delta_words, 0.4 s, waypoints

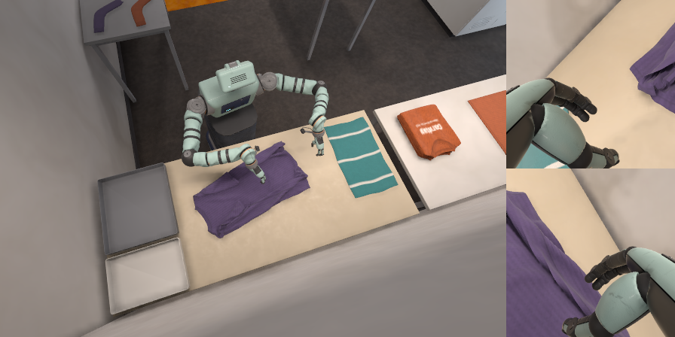R 66 1270 414, 0 100 0, 64 0 -77, 48, tips 13 9 104, 17 70 105, 3 70 105. L 395 1271 581, -1 100 4, -45 -4 89, 47, tips 13 -10 104, 18 -69 106, 3 -70 105. Base. Camera 1430, 2 94 34, 100 -3 0

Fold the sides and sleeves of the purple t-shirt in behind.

R left 34 down 13 near 41 cw 3 close 1t500500500i500499500m500500500 L left 35 down 12 near 20 tipnear 1 ccw 3 tipright 1 close 1t500500500i500501500m500501500 B500500500
